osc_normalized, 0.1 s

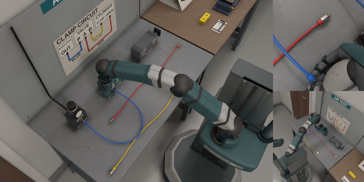R 193 -595 57, -59 -8 -80, 80 7 -60, 10, tips 15 34 124, 22 59 126, 4 60 126. Base. Camera 732 -55 1238, -43 -31 -85, -58 82 -1

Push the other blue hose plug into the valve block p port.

[0.000, -0.023, 0.000, 0.000, 0.000, 0.000, 1.00, 0.006, -0.005, 0.006, 0.000, 0.008, 0.005, 0.000, 0.006, 0.000, 0.000, 0.000, 0.000]
